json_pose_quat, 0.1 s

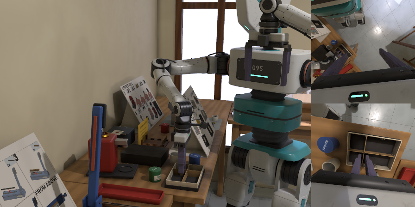R 441 -151 832, 0 0 -100, 87 50 0, 16. L 345 142 1232, 0 0 -100, 0 100 0, 128. Base. Camera 1550 780 1457, -69 -68 -23, -70 71 1
{"right": {"position": [0.441, -0.151, 0.832], "rotation": [0.001, -0.502, -0.865, 0.001], "gripper": 0.016}, "left": {"position": [0.345, 0.142, 1.232], "rotation": [0.000, 0.000, -1.000, 0.001], "gripper": 0.128}, "base": [0.000, 0.000, 0.000]}

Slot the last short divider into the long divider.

{"right": {"position": [0.442, -0.151, 0.856], "rotation": [0.001, -0.510, -0.860, 0.001]}}
